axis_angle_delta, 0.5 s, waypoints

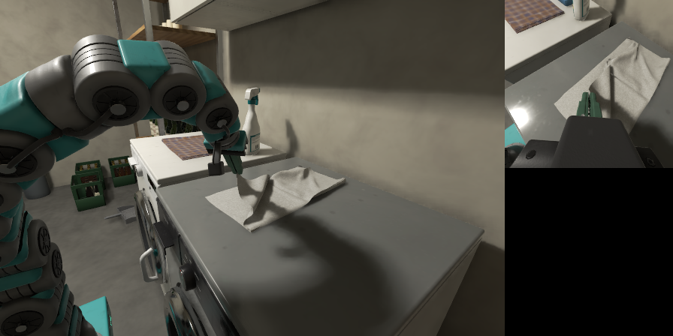R 504 -75 942, 48 45 -76, 69 -72 1, 2. Camera 233 -537 1155, 53 77 -37, 83 -56 2

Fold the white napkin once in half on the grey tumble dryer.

position: -3.6 4.3 -5.2; rotation: -0.67 0.74 0.02 16.4; gripper: 0.2
